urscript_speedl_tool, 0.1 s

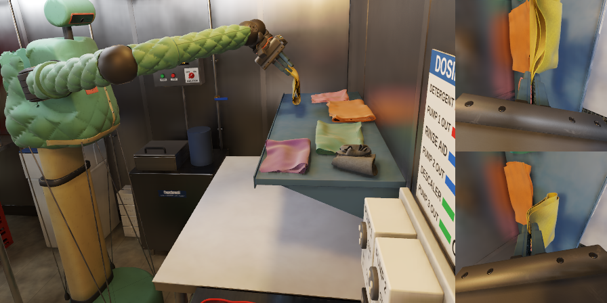R 213 214 1427, 70 71 3, -71 70 -3, 4. L 239 212 1557, 62 71 -34, -62 71 34, 4. Base. Camera 1646, -3 34 94, 100 8 0

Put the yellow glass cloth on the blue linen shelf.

speedl(in_tool([0.048, -0.070, 0.113, 0.00, 0.00, 0.00]), a=5) # right
rq_move(255) # right
speedl(in_tool([-0.033, -0.080, 0.125, 0.00, 0.00, 0.00]), a=5) # left
rq_move(241) # left
set_base([0.000, 0.000, 0.00])
